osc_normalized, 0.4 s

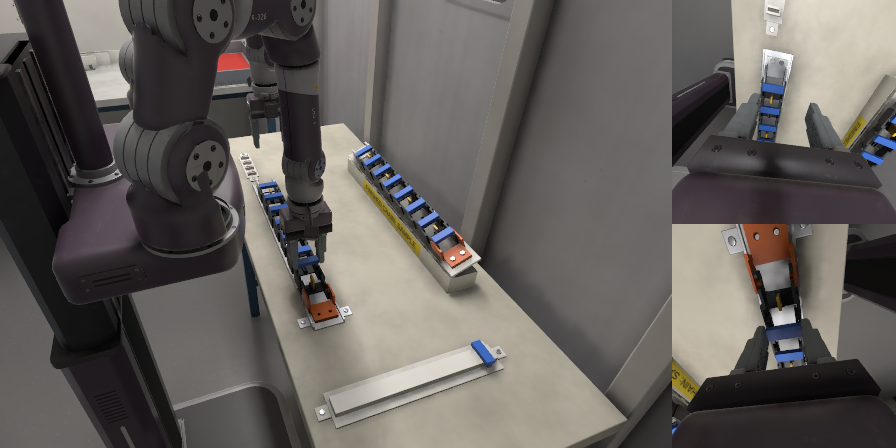R 271 -34 66, 0 0 -100, -100 1 0, 47. L 296 344 162, 0 0 -100, 100 -1 0, 64. Base. Camera 69 -694 658, 30 75 -59, 93 -36 2

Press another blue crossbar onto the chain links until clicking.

[0.003, -0.009, -0.005, 0.000, 0.000, 0.000, 0.22, 0.004, -0.012, -0.001, 0.000, 0.000, 0.000, -0.37, 0.000, 0.000, 0.000]
